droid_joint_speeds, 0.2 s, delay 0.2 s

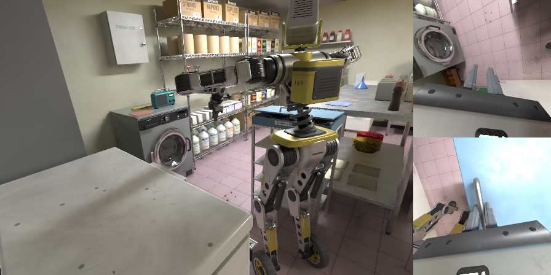R joints 112 67 -134 138 66 -58 45, 332 -222 942, 23 12 -97, 50 -86 1, 12. L joints 72 72 -90 127 53 -67 -29, 418 270 939, 42 -1 -91, -91 3 -42, 22. Torso joints 463. Base. Camera -746 714 1266, 89 -29 -34, -33 -94 -6

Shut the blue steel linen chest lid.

[-0.01, 0.01, -0.01, 0.00, -0.01, 0.01, 0.00, 1.00, 0.00, 0.00, 0.00, 0.00, 0.00, 0.00, 0.00, 0.80, 0.000, 0.000, 0.000, 0.00]
